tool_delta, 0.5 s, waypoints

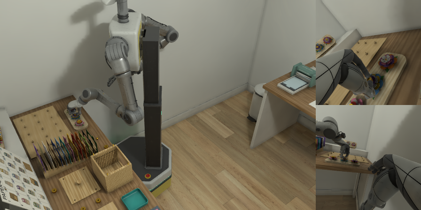R -312 1291 1864, -34 78 -52, -88 -47 -12, 104, tips 9 -10 133, 25 112 135, 6 113 135, -11 113 131. L -567 1314 1576, -11 99 5, 99 11 3, 0, tips 18 -39 123, 19 -63 124, 7 -47 76, -11 -44 67. Base. Camera 1349, 0 62 79, 100 0 0

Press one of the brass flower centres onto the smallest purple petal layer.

Rt500500500i500500500m500500500r500500500 L500501505500500500499t500497499i500503499m500500499r500499499 B500500500
